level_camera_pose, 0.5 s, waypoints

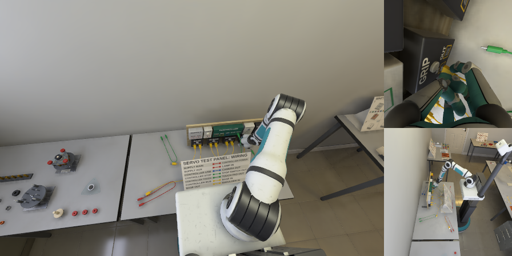R 394 1005 610, -4 90 44, -49 37 -79, 23, tips 0 33 86, 15 -2 146, -4 -10 125, -7 14 145, 18 6 102. Base. Camera 1875, 0 80 60, 100 0 0
R599751403496590544451537421023t500500500i500500500m500500500r500500500l500500500 B500500500

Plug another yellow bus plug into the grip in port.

R599751405496589545452538421022t500496513i480505488m491492482r511482487l502501489
